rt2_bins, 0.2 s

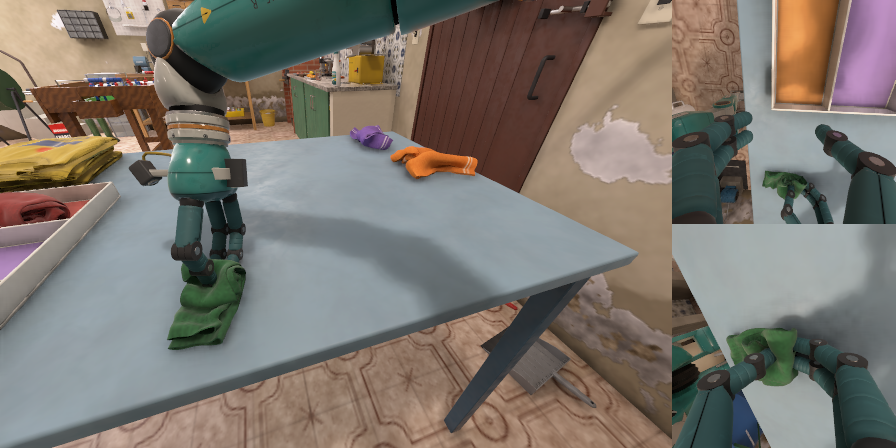R 441 53 21, -35 12 -93, 88 -29 -37, 15, tips 0 -16 144, 12 16 145, -12 16 145. L 397 271 118, 0 0 -100, 100 0 0, 69, tips 0 44 145, 12 -43 147, -12 -43 147. Base. Head -17 34. Camera 192 -26 235, 79 -24 -57, -30 -95 0

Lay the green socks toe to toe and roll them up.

0 126 128 128 129 131 128 255 128 129 127 128 127 128 128 127 128 128 128 128 128 128 128 114 128 128 128 128 128 128 128 128 128 128 128 128 128 128
